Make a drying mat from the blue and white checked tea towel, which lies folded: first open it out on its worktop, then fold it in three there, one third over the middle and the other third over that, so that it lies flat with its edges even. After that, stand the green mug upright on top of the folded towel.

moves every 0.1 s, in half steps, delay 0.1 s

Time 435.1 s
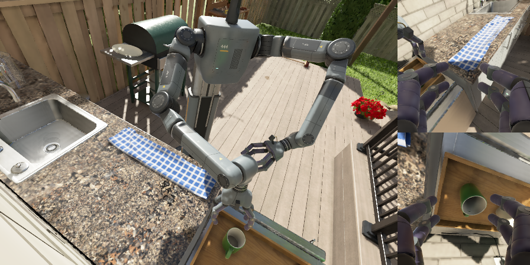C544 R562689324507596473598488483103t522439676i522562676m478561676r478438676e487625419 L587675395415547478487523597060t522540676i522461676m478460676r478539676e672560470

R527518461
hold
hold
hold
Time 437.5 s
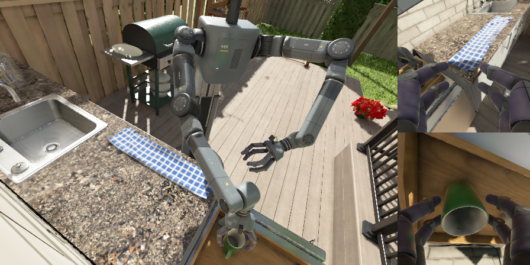C544 R568710315507596472598488484080t522450676i522549676m478547675r478453676e503623418 L587675395415547478487523597060t522540676i522461676m478460676r478539676e672560469

Rt501500500i500501500m500503500r500497500
Rt500499500m500503500r500497500
hold
R499500503
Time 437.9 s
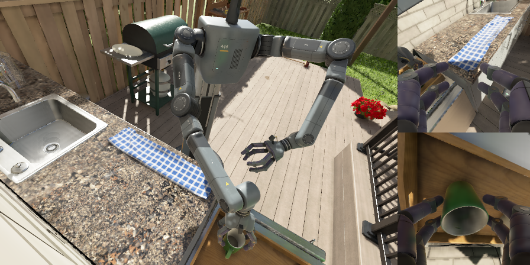C544 R568710315507596472598488484077t522451676i522547676m478548676r478452676e503623418 L587675395415547478487523597060t522540676i522461676m478460676r478539676e672560469

hold
hold
hold
Rt500505500i500495500m500495500r500505500
hold
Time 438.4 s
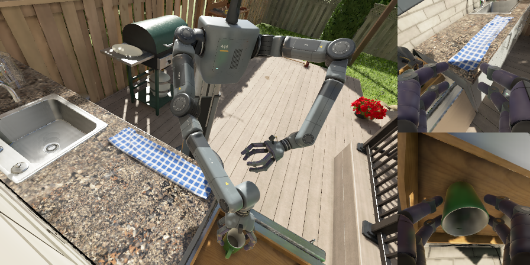C544 R568710315507596472598488483079t522450676i522549676m478549676r478451676e503623418 L587675395415547478487523597060t522540676i522461676m478460676r478539676e672560469

Rt500505500i500495500m500495500r500505500
R500498500t500505500i500495500m500495500r500505500
Rt500505500i500495500m500495500r500505500
Rt500499500i500495500m500495500r500505500
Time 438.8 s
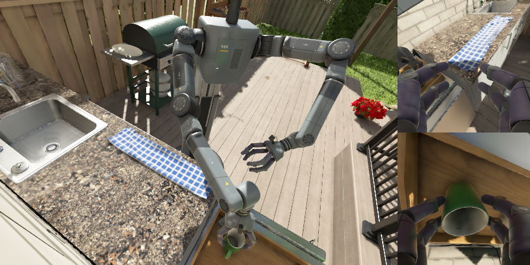C544 R568710315507596472598488483067t522457676i522542676m478543676r478457676e503623418 L587675395415547478487523597060t522540676i522461676m478460676r478539676e672560469

Ri500500501m500501500r500505500
Rt500505499i500495499m500495499r500505499
Rt500512498i500486497m500486497r500514497
Rt500518497i500477495m500477495r500523495
Rt500517496i500476494m500476494r500524494
Rm500476495
hold
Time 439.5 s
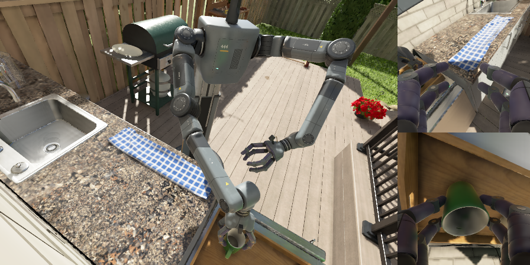C544 R568710315507596472598488484062t522459675i522540675m478540675r478461675e503623418 L587675395415547478487523597060t522540676i522461676m478460676r478539676e672560469

Rt500516497
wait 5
R503460501
R503422501
R500406500
R496410505
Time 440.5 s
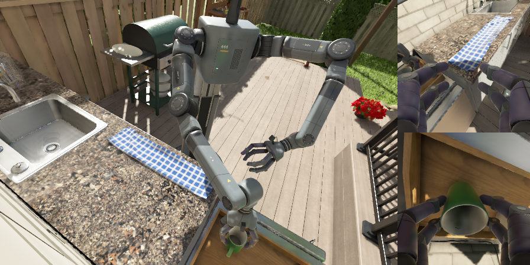C544 R568702315507596472598488484061t523459676i522539675m478539675r478461675e500622418 L587675395415547478487523597060t522540676i522461676m478460676r478539676e672560470

R489416510
R479432520m500480495
R459458543
R443480563e408532527
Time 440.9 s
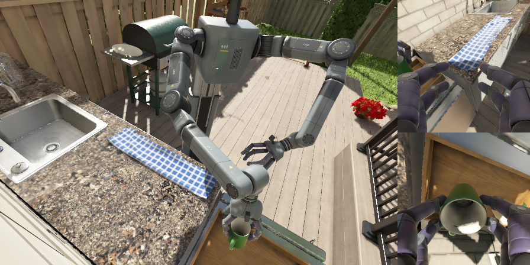C544 R565684319507596471598488484061t523459676i522540675m478538675r478461675e486621417 L587675395415547478487523597060t522540676i522461676m478460676r478539676e672560469

R430494574
R428496578
R428496578
R428498580
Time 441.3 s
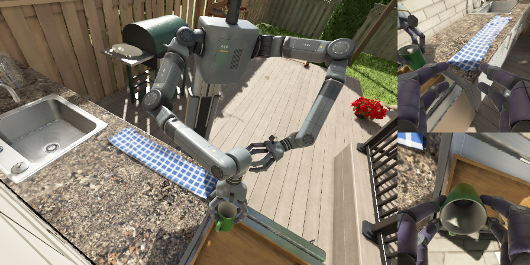C544 R552682333507595471598487484061t523459676i522540675m478538675r478461675e469626424 L587675395415547478487523597060t522540676i522461676m478460676r478539676e672560470

R430498579
R430498579
R428496578
R427498580
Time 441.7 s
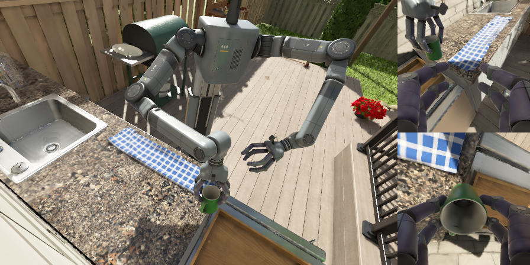C544 R535682352507595471598487484061t523459676i522540675m478538675r478461675e443625438 L587675395415547478487523597060t522540676i522461676m478460676r478539676e672560470

R428498580
R430498579
R429496577
R429496577
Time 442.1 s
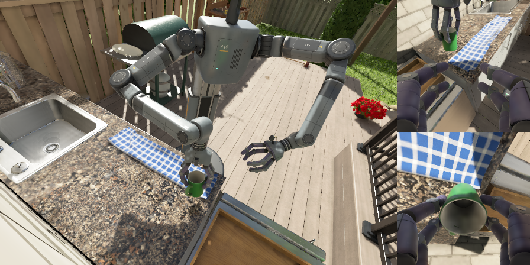C544 R519682370507595471598487484061t523459676i522540675m478538675r478461675e425615451 L587675395415547478487523597060t522540676i522461676m478460676r478539676e672560470

R431496576
R432498573
R436498569i501477495m501480495r501523494
R440496567
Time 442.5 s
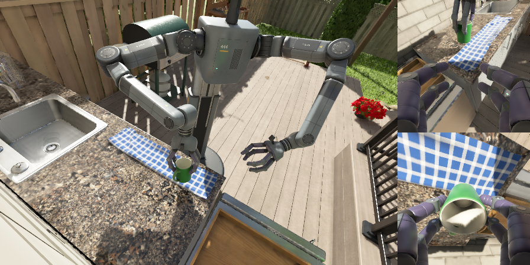C544 R504682386507595471598488484061t523459676i522540675m478538675r478461675e412592463 L587675395415547478487523597060t522540676i522461676m478460676r478539676e672561470

R442500566
R441506564e491382543
R441512560e500404540
R441520551i501477495m501480495r501523494
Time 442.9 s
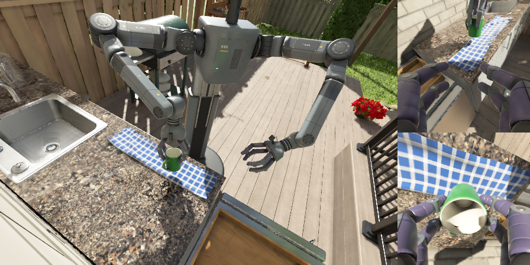C544 R491683400507595471598488483061t523459676i522540675m478538675r478461675e410566472 L587675395415547478487523597060t522540676i522461676m478460676r478539676e672560470

R443528547i501477495m501480495r501523494
R448530543i501477495m501480495r501523494
R459524534500498500500i501477495m501480495r501523495
R481510519i501477494m501480495r501523494
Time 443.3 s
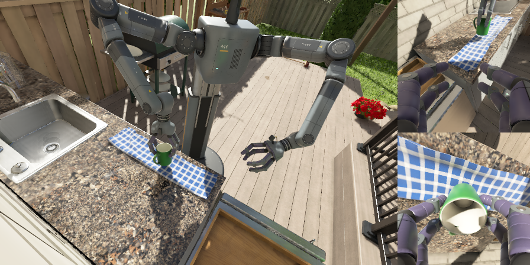C544 R480689409507596471598488483061t523459676i522540676m478538675r478461675e411556476 L587675395415547478487523597060t522540676i522461676m478460676r478539676e672560470

Ri501477494m501480495r501523494
Ri501477495m501480495r501523494
Ri502477495m502480495r502523494
Ri502477495m502480495r502523494
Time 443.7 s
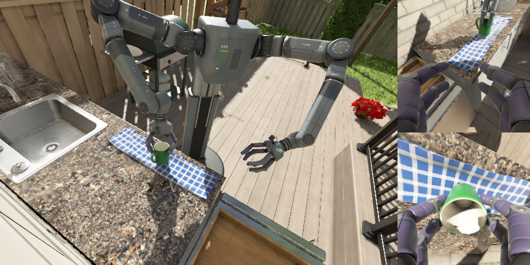C544 R478690412508596471598487484061t523459676i522540675m478538675r478461675e412554477 L587675395415547478487523597060t522540676i522461676m478460676r478539676e672560470

Ri502477495m502480495r502523494
R500500500i502477495m502480495r502523495
Ri502477495m502480495r502523495
Ri502477495m502480495r502523495
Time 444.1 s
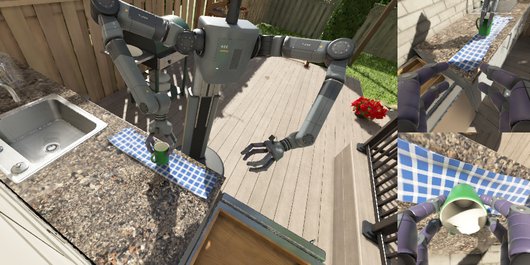C544 R478691411508596472598488484061t523459676i522540675m478538675r478461676e412554477 L587675395415547478487523597060t522540676i522461676m478460676r478539676e672560470

Ri502477495m502480495r502523494
Ri502477495m502480495r502523494
R500498500501500502500i502477495m502480495r502523494
R500500500508500507500i502477495m502480495r502523494
R503502496516500510500i502477495m502480495r502523494
R504504494522500511500i502477495m502480495r502523494
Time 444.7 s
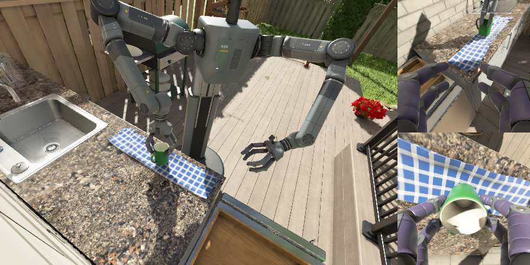C544 R478691411505596474598490484061t523460676i522540676m478538675r478461675e411556476 L587675395415547478487523597060t522540676i522461676m478460676r478539676e672560470

R505508493522500511500i502477495m502480495r502523494
R503510496513500507500i502477495m502480495r502523495
R500512500504500503500i502477495m502480495r502523495
R501508502501500502500i502477495m502480495r502523495
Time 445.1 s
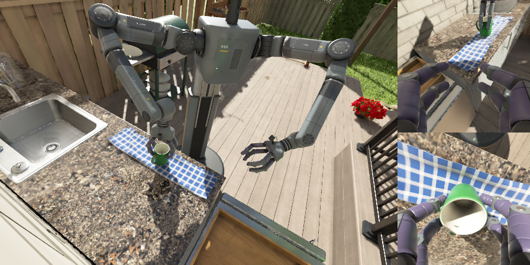C544 R478693411498599488599500483061t523460676i522540676m478538675r478461675e410567471 L587675394415547478487523597060t522540676i522461676m478460676r478539676e672560470

R502506504i502477495m502480495r502523494
R500504500i502477495m502480495r502523494
R500504500i502477495m502480495r502523494
Ri502477495m502480495r502523494
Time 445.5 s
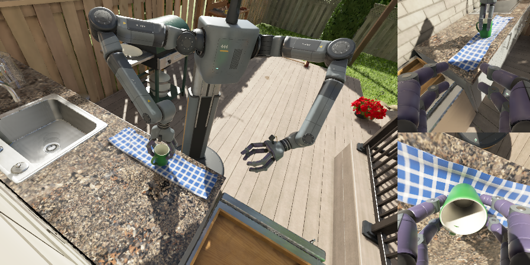C544 R478695411497599489599501483061t523460676i522540676m478538675r478461676e410569470 L587675395415547478487523597060t522540676i522461676m478460676r478539676e672560470

Ri502477495m502480495r502523494
Rt499516496i502477495m502480495r502523494
Ri502477495m502480495r502523494
R500500500t499513497i502481496m502484496r502519496
Rt500505499i501493499m501494499r501507499
R500502500t500499500i500501500m500501500r500499500
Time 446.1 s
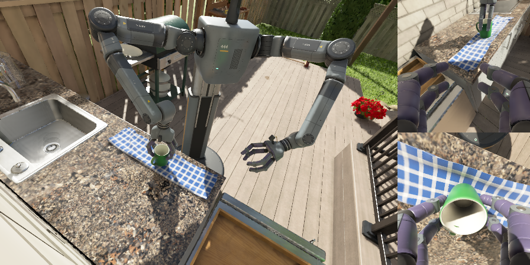C544 R478695411498599489599501483061t523460675i522540676m478538675r478461676e410569470 L587675395415547478487523597060t522540676i522461676m478460676r478539676e672560470

Rt500498500i500502500m500502500r500498500
Rt500497500i500503500m500503500r500497500
R501500502t500496500i500504500m500504500r500497500
Rt500489500i500511500m500512500r500488500
Rt499487500i500514500m500515500r500483500
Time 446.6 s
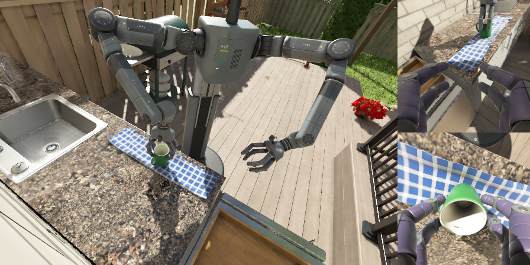C544 R478695411497599489599501483071t523454675i522545676m478543675r478456676e410569470 L587675395415547478487523597060t522540676i522461676m478460676r478539676e672560470

Rm500512500r500487500
R500500500r500494500
Rr500499500
hold
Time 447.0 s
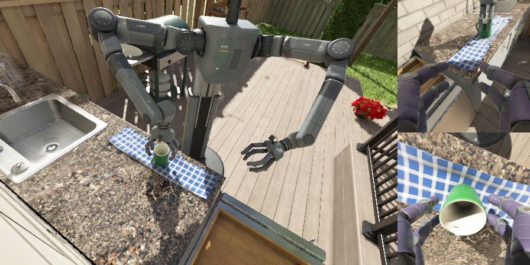C544 R478695411497599489599501483095t522443675i522557676m478557676r478442676e410569470 L587675395415547478487523597060t522540676i522461676m478460676r478539676e672560470

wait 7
R500496500
R500490500
R500470500
R501446502
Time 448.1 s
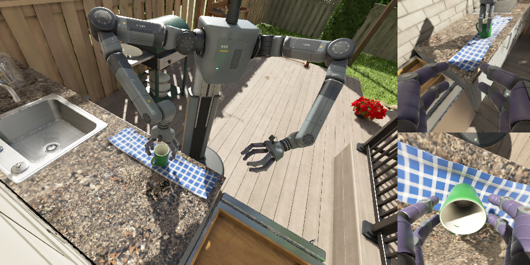C544 R478694411497599489599501483095t522443675i522557676m478557676r478442676e410567471 L587675395415547478487523597060t522540676i522461676m478460676r478539676e672560470

R501432502
R498430501
R487434502
R469442505
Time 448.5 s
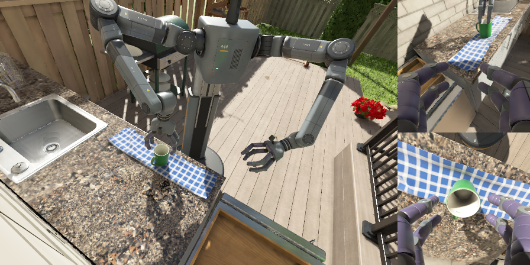C544 R478681411497599488599501483095t522443675i522557676m478557676r478442676e411557475 L587675395415547478487523597060t522540676i522461676m478460676r478539676e672560469

R445452510
R422458515
R412460516
R407462516
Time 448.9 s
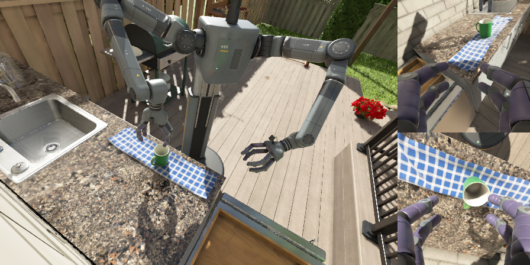C544 R464668413497599488599501483095t522443675i522557676m478557676r478442676e417537492 L587675395415547478487523597060t522540676i522461676m478460676r478539676e672560469

R407464516
R407464516e518482574
R407464516
R412466516
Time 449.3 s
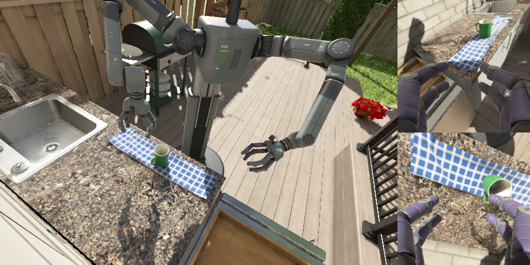C544 R444660417498599488599500483095t522443675i522557676m478557676r478442676e422531509 L587675395415547478487523597060t522540676i522461676m478460676r478539676e672560469

R443480511
R480494506
hold
hold
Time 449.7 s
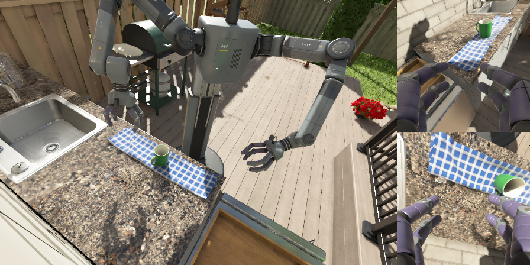C544 R433656419498599488599500483095t522443675i522557676m478557676r478442676e423531514 L587675395415547478487523597060t522540676i522461676m478460676r478539676e672560469

hold
hold
hold
hold
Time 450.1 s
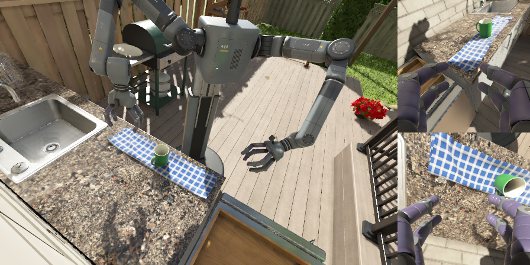C544 R434656419497599489599501483095t522443675i522557676m478557676r478442676e423531513 L587675395415547478487523597060t522540676i522461676m478460676r478539676e672560469

hold
hold
hold
hold
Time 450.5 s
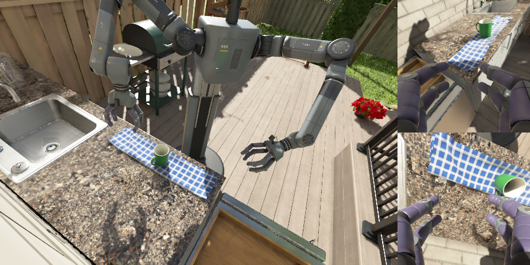C544 R434656419497599489599501483095t522443675i522557676m478557676r478442676e423530513 L587675395415547478487523597060t522540676i522461676m478460676r478539676e672560469

hold
hold
hold
hold
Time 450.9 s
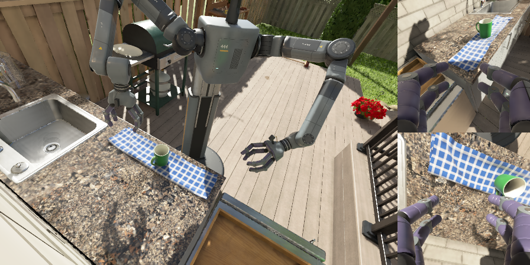C544 R433656419497599488599501483095t522443675i522557676m478557676r478442676e423530513 L587675395415547478487523597060t522540676i522461676m478460676r478539676e672560469

hold
hold
hold
hold
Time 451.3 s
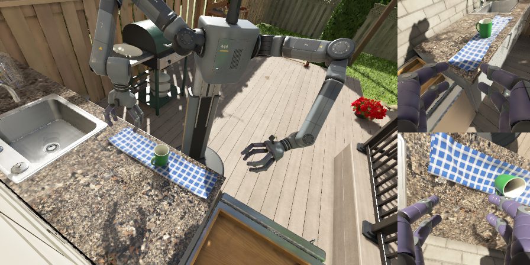C544 R434656419497599489599501483095t522443675i522557676m478557676r478442676e423530513 L587675395415547478487523597060t522540676i522461676m478460676r478539676e672560469

done
